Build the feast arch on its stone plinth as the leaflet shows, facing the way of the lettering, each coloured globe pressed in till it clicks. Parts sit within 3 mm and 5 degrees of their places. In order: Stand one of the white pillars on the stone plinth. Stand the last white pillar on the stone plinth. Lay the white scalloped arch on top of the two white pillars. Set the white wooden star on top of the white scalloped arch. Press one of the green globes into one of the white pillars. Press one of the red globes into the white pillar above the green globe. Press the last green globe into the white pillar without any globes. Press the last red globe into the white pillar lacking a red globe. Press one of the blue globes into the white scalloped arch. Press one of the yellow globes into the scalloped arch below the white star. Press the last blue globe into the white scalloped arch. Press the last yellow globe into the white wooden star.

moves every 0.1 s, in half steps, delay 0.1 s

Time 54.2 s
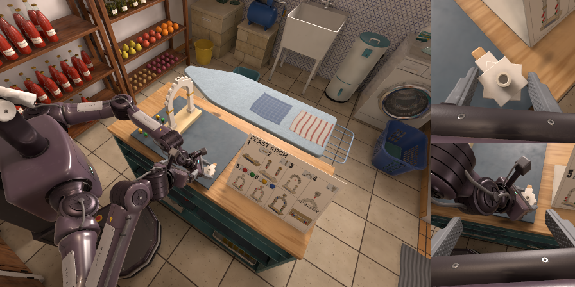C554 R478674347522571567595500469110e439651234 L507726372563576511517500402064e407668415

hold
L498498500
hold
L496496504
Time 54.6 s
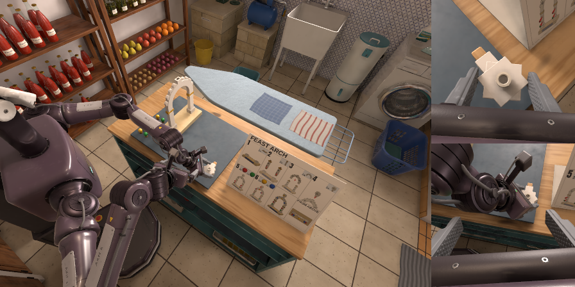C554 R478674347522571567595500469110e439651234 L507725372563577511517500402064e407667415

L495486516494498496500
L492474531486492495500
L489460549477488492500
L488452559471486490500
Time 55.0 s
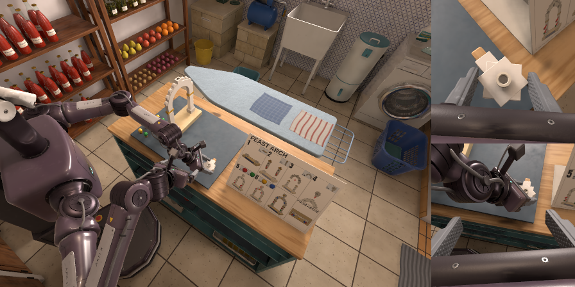C554 R478674347522570567595500469110e439651234 L506720378566575507522490403064e404667424

L486446563469486490500
L484444563469484492500
L484442563469484492500
L482440561469484492500
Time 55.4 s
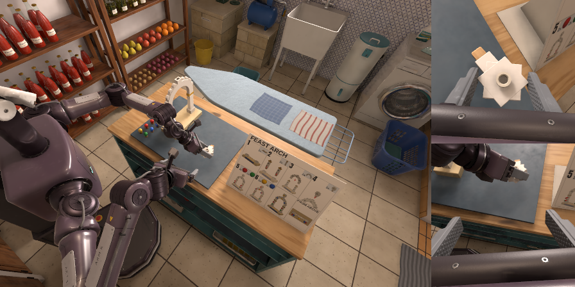C554 R478674347522571567595500469110e439651234 L503710390570571499531468410064e397668435

L478438560469482492500
L476438560470482494500
L476436558470482494500
L476436558470482496500
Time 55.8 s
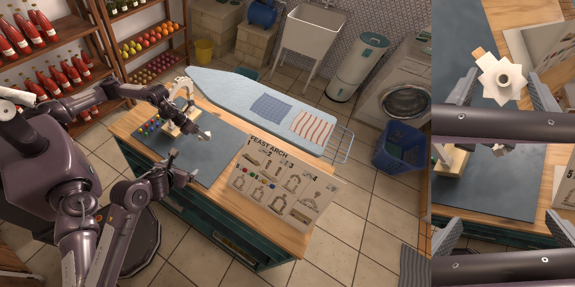C554 R478674347522571567595500469110e438651233 L498694405575566492541444428064e384669447

L476436556470482496500
L474434554470482496500
L472434552470480496500
L470434552470480496500
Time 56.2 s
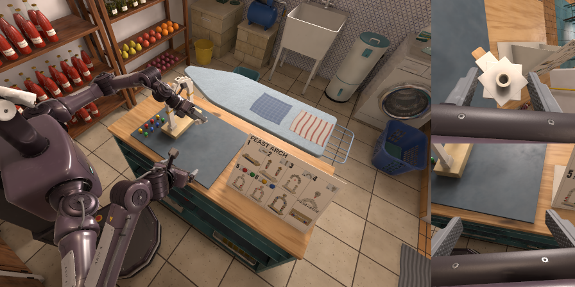C554 R478674347522571567595500469110e438651233 L493680417578561488548428450064e377669453

L469434550470480496500
L467436550472480498500
L467436550472480498500
L465440551470480496500
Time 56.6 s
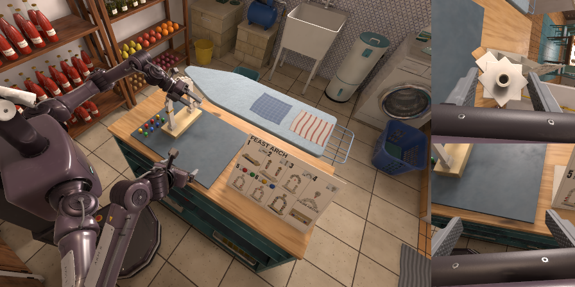C554 R478674347522571567595500469110e438651233 L487666429582556487552419475064e371667456

L463444551470480496500
L464446553472478498500
L464450553472478498500e469484516
L463452551472480496500e457480515
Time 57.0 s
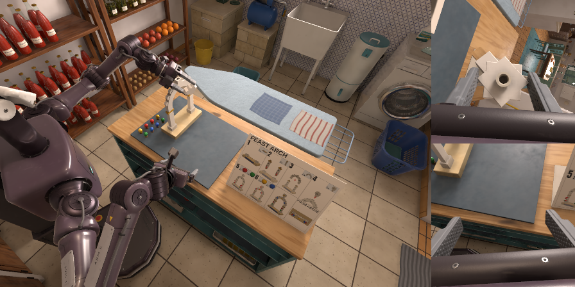C554 R478674347522571567595500469110e438651233 L479655440585552489552415503064e364664459

L461452549472480496500e463486513
L461456549470480496500e467490510
L463460547470480496500e461486511
L465464543472480496500e465486508
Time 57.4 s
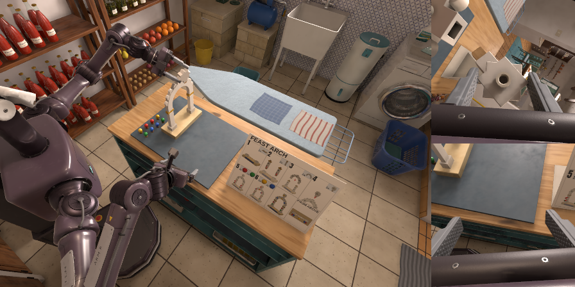C554 R478674347522571567595500469110e438651233 L472646450588547490548416527064e358662462

L467472538472480498500
L470478534472480500500
L478490526476482502500e480494503
L481502517480486503500e476492504
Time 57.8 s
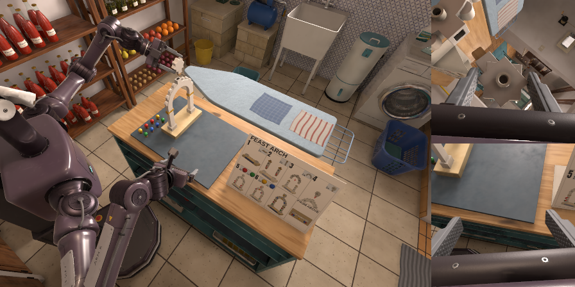C554 R478674347522571567595500469110e438651233 L466641458589544494541424551064e351660463

L487520509488492503500e480504503
L494530504
L498524500498500500500
hold
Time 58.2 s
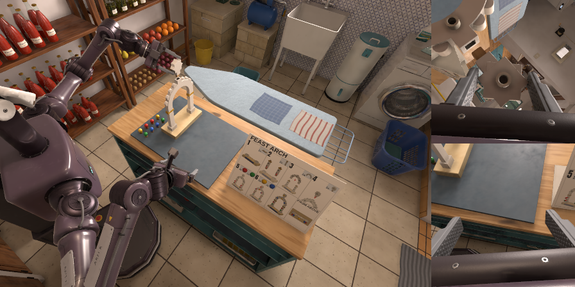C554 R478674347522571567595500469110e438651233 L464646460589545495539429559064e346661464

hold
hold
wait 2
L496502500
L496508500
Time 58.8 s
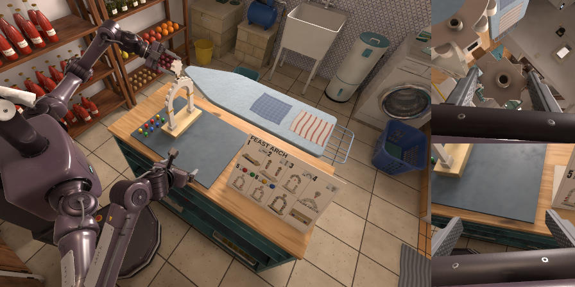C554 R478674347522571567595500469110e438651233 L464646460589546495539429559064e346662464

L498508500
L498508500
L496508498500498500500
L496508498
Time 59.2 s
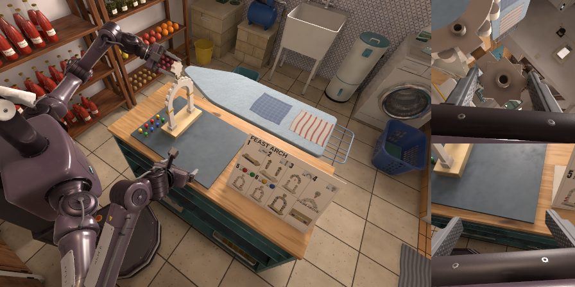C554 R478674347522571567595500469110e438651233 L464648460589546496539430559064e345663464

hold
hold
L498500500
hold
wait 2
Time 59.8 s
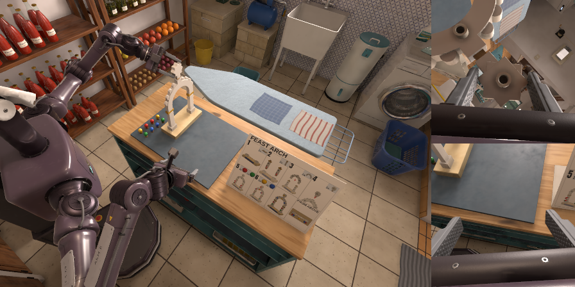C554 R478674347522571567595500469110e438651233 L464649460589546496539430559064e345663464

L498508498
L498516498500500500515
L496512498
hold
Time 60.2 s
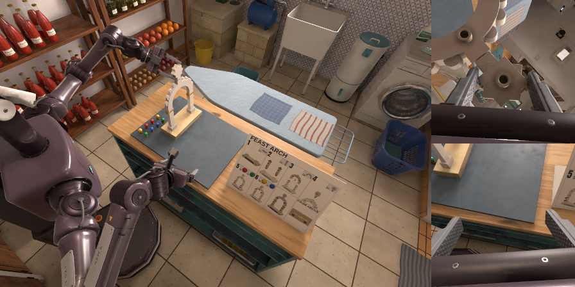C554 R478674347522571567595500469110e438651233 L464651460589546496539430559064e344664464

hold
hold
hold
L498498500
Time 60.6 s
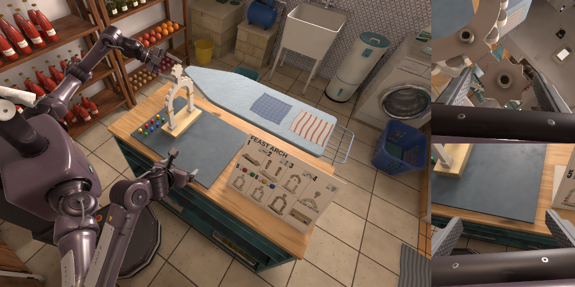C554 R478674347522571567595500469110e438651233 L464652460589546496539430559079e344665464

hold
hold
L478488500
L460478501
L454476501
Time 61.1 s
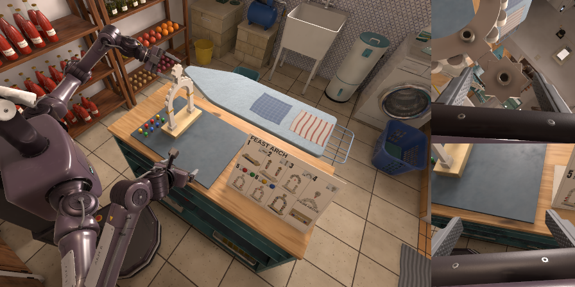C554 R478674347522571567595500469110e438651233 L460650460589546496539430560079e341664464

L458478501
L474486502
hold
hold
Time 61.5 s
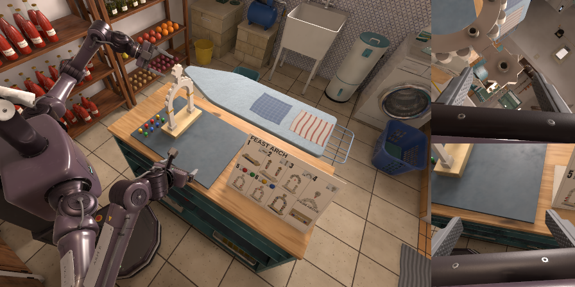C554 R478674347522571567595500469110e438651234 L454647461589546496539430559079e338663464

hold
hold
R496494498 L496494498
R496484498e506486502 L496484498e498484500
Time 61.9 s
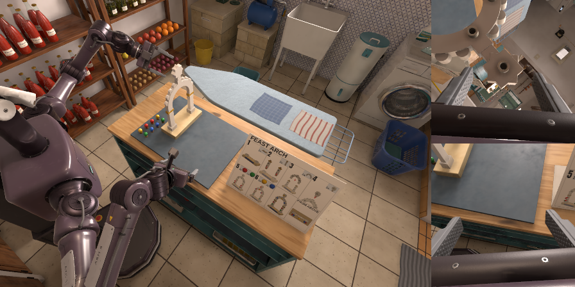C554 R478674347522571567595500469110e439651234 L454646461589546496539430559079e338663464

R498468498e504468502 L498468498e498468500
R498456498e508460503 L498454498e502458500
R498448498e515464507 L496446498e508454499
R498452498e512464505 L498452500e506458500
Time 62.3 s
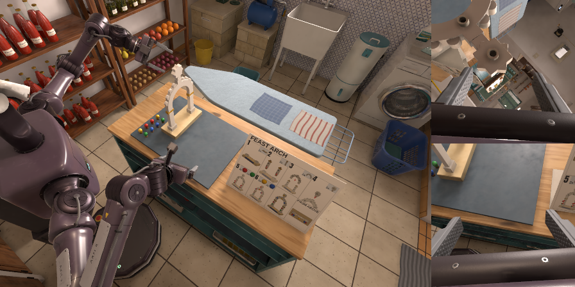C554 R478665347522570567595500469110e440643234 L454637460589545496539430559079e338654464

R498458498e508462503 L498458500e504460500
R498456498e506458504 L498456498e502458500
R496456498e504456502 L498456498e500456500
R496460498e500454500 L498462498e498460500
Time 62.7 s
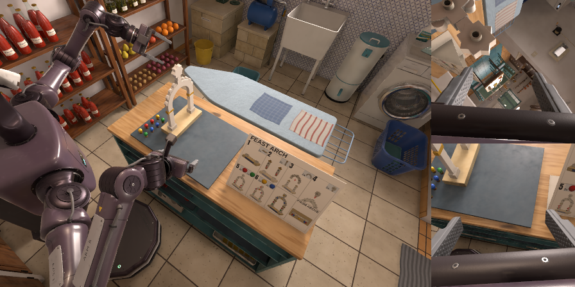C554 R478656347522571567595500469110e440637234 L455629461589546496539430559079e338647464

R498472498e496458498 L496472498e496468500
L496486500
L498496500
hold
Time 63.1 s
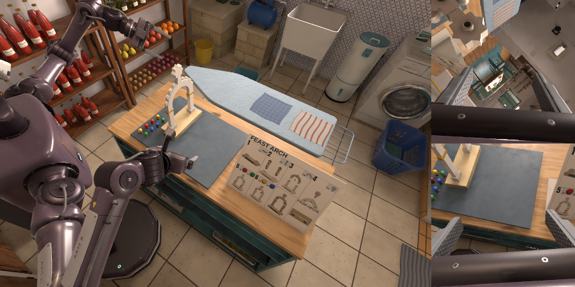C554 R478652347522571567595500469110e439628234 L454624461589546496539430559079e337641464

hold
hold
L494512500506504504500
L490528503515508509460
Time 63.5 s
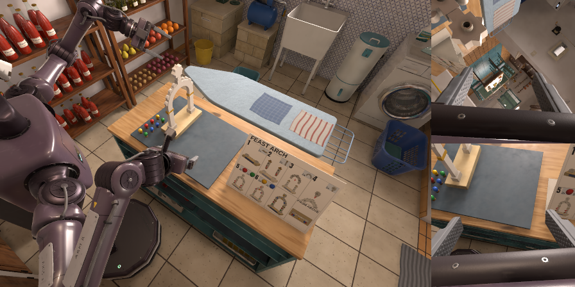C554 R478652347522571567595500469110e439629234 L454625461588547496541429558079e337641464

L488544505521510513460e490494501
L486554507525512514460e486484497
L484558505527514516500e488488499
L484558505529516516500e488488499
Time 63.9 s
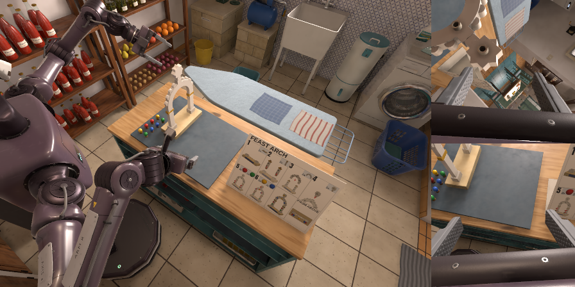C554 R478652347522571567595500469110e438628234 L452637462582557497553425540066e334639464

L484562505529516516465e490490499
L484562505529516516500
L486564501529516516500
L486566499529516516500
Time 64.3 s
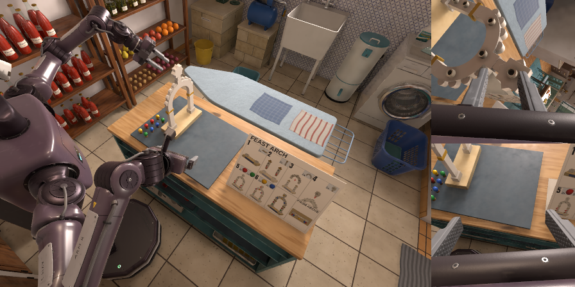C554 R478652347522571567595500469110e439629234 L449651463574567501566426515031e332638464

L484566497527516516500
L484566497527516516500
L486566495529518516500
L485566493529518516500
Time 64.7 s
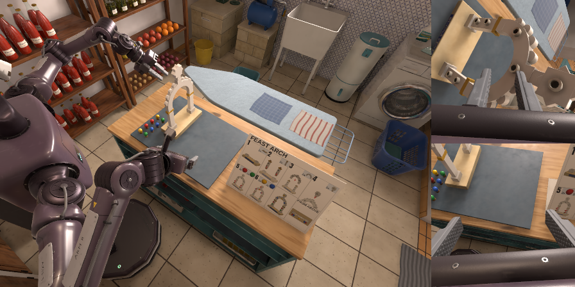C554 R478652347522571567595500469110e439629234 L446666463566575508575434491031e332640464

L483570491527518516500
L481570489527518514500
L479570489527518514500
L479572489527516514500
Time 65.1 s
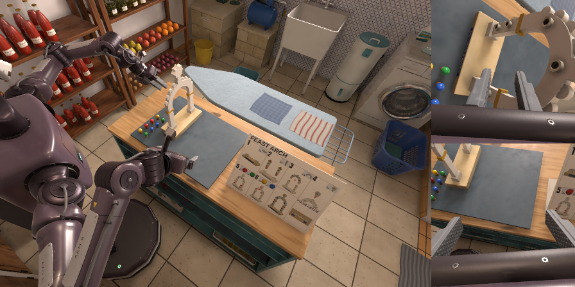C554 R478652347522571567595500469110e439629234 L443682461559580515579448467031e332643464

L479574487529518514500
L479572487529520514500e498512502
L477572488529518512500e500512498
L475572488529518512500e498516500
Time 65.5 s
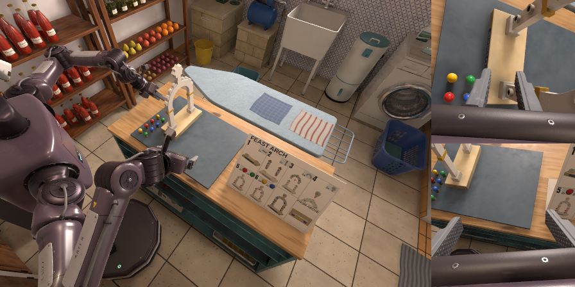C554 R478652347522571567595500469110e439628234 L439696459553581524578464449031e332645464

L475572486529520512500e500524498
L479568489529520510500e502530494
L481566491527518510500
L483562493527518510500
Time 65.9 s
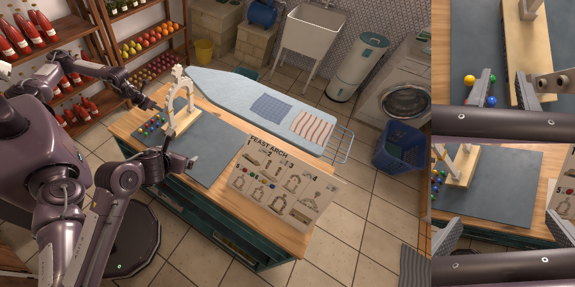C554 R478652347522571567595500469110e439629234 L434714456550579535570486430031e331652463

L490556497523516508500
L496550500517510507500
L500544504510506503500
L506536506
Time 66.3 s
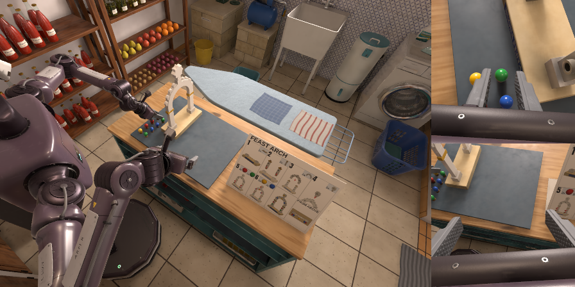C554 R478652347522571567595500469110e439629234 L434726456549577541564500423031e332656463

L504520504
L500506500
hold
L496498500
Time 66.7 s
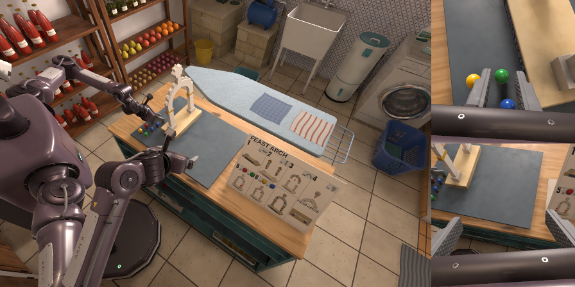C554 R478652347522571567595500469110e439629234 L434729457549576541564500423031e332657463

L498500500
L502512502
L504522506
L504522506
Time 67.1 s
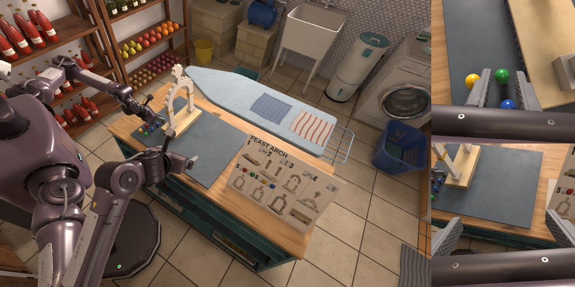C554 R478652347522571567595500469110e439629234 L435732458549577541564500423031e333658462

L502518504
L502516504
L502512504
L500506500
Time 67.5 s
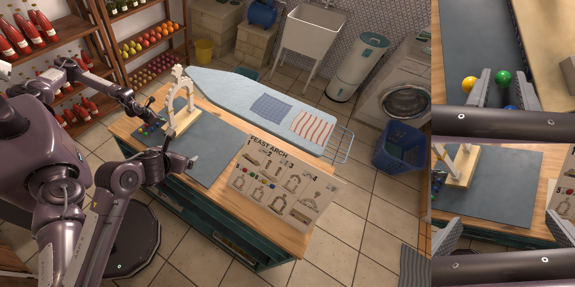C554 R478652347522571567595500469110e439629234 L436735459549576541564500423031e333659462

hold
L498500500
L498498500500500500469
hold
hold
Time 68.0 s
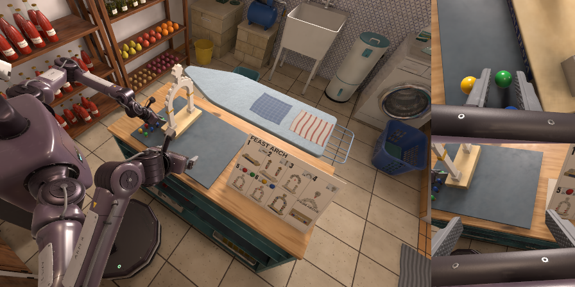C554 R478652347522571567595500469110e439629234 L436736459549577541564500423030e333659462

hold
hold
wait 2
L498490500
L498480500
